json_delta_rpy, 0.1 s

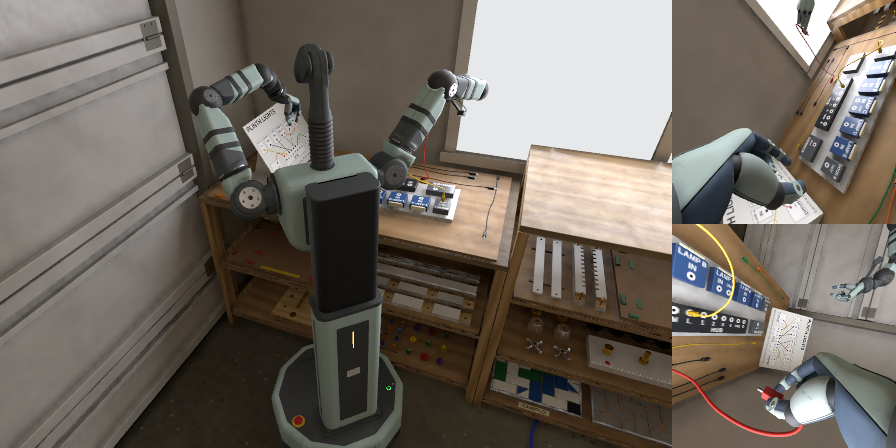R 417 -550 357, 67 -26 -69, 31 95 -4, 2, tips 13 29 105, 14 49 105, 5 38 53, -8 36 47. L 484 -40 378, -1 0 -100, -54 84 1, 13, tips 13 -21 104, 13 -57 105, 5 -37 62, -9 -34 55. Base. Camera -982 333 996, 77 -27 -58, -35 -93 -3

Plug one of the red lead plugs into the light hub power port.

{"right": {"grip": 0.00}, "left": {"grip": 0.17}}
